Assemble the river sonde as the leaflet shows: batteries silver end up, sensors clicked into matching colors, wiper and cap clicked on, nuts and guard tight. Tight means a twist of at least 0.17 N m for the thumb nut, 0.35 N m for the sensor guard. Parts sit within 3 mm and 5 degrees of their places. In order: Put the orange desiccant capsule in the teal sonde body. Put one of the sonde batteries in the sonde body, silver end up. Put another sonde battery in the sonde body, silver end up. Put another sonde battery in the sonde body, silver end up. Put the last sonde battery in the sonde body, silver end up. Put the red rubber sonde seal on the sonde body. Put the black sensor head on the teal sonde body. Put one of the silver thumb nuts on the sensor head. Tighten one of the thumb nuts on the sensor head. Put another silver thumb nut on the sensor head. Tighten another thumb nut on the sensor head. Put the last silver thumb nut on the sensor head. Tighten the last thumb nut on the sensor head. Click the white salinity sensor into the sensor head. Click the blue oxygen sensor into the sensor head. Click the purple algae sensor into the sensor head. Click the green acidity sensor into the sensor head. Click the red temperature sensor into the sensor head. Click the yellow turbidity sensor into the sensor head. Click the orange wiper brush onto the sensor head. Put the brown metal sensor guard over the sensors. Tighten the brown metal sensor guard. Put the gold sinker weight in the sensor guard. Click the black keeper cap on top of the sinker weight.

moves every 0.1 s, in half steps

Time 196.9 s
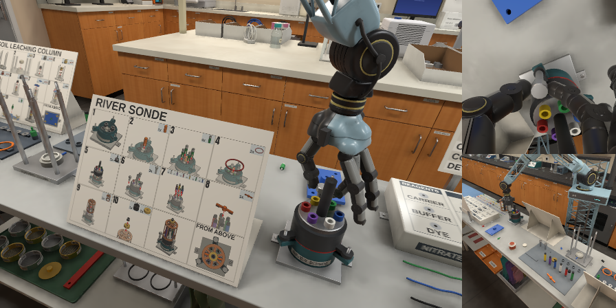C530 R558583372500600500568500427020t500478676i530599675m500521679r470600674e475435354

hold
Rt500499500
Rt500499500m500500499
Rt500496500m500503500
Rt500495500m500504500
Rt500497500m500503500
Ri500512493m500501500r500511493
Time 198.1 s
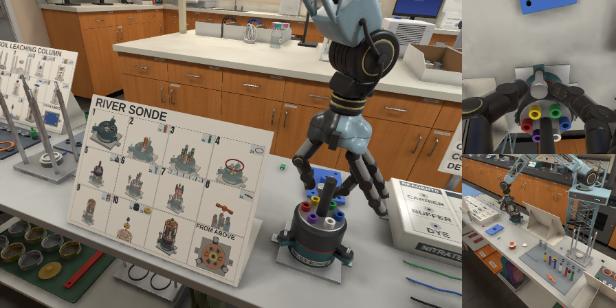C530 R559583372500600500592500461030t500473676i530620661m500526678r470617663e478434349

R498498499500414500500
R498498499500416500500
R500500500500416500500r500504496
R500500500500424500500
R500500500500454500500r500503497
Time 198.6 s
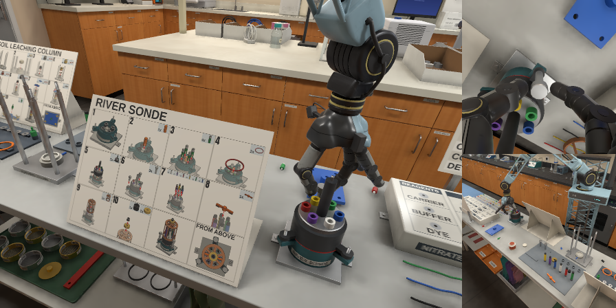C530 R559583373500600499596500530030t500473676i530625657m500526678r470622659e483431340

R500500500500484500500r500505496
R500500500
Rr500502498
Rt500502500m500497500
Rt500505500m500494500
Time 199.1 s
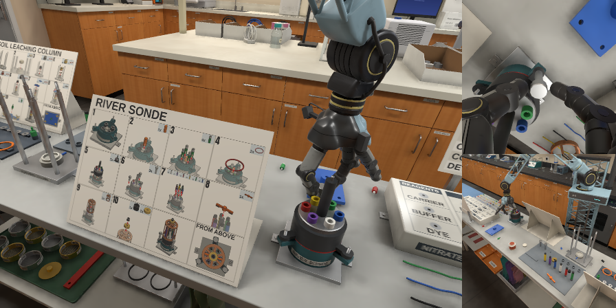C530 R559583373501600499591500542029t500473676i530625657m500525678r470625657e484431339

hold
Rt500505500m500494500
Rt500501499m500498499
Rt500506498i500497503m500490496r500497503
Rt500511496i500493506m500483493r500493506
Rt500513495i500493506m500479492r500493506
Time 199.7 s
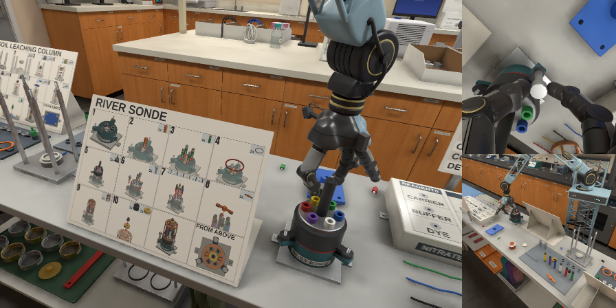C530 R559583373500600499591500542020t500477676i530622660m500520678r470622660e484431339

R498498499500508500500i500492506m500480492r500492506
R498498499500538500500t500513495i500492506m500480492r500492506
R498498499500568500500i500492506r500492506
R498498499500582500500i500492505r500492505
R498498499500586500500i500492505r500492505
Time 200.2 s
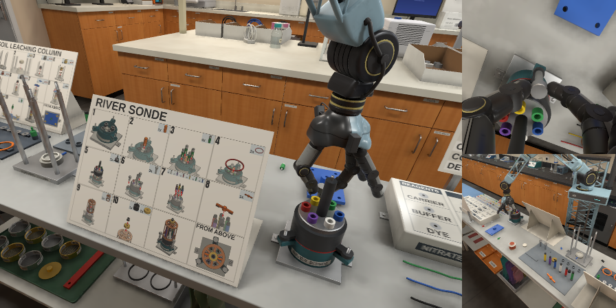C530 R559583372500600499600500502019t500478675i530609669m500520678r470609669e481432344

R500498500500586500500
R500498500500586500500i500493504r500493504
R498498499500586500500
R498498499500578500500
R498498499500548500500i500497501r500497501
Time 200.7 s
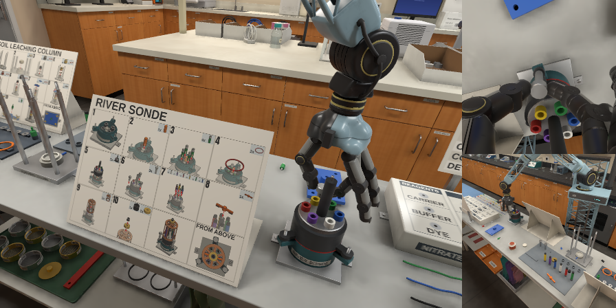C530 R559583372500600500577500437019t500478675i530601674m500520678r470601674e475435353

hold
Ri500497501r500497501
Ri500496501r500496501
Rt500509497i500498501m500486495r500498501
Rt500503499i500501500m500496499r500501500
Rt500499500i500503499m500501500r500503499
hold
R500500500t500499500
R500500500t500499500m500500499
Rt500497500m500503500
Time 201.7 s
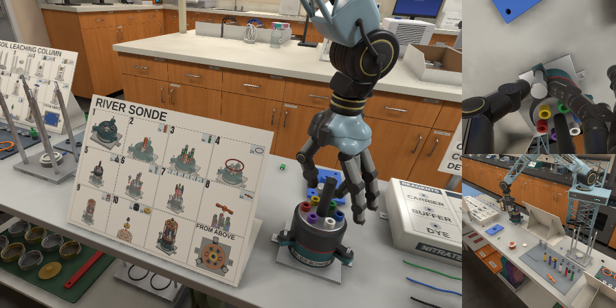C530 R559583372500600500568500427023t500476676i530598675m500522678r470598675e475436354

Rt500496500m500503500
Rt500498500i500502499r500502499
Rt500499500i500514492r500514492
R500500500500492500500i500516490m500501500r500516490
R500500500500462500500i500516489r500516489
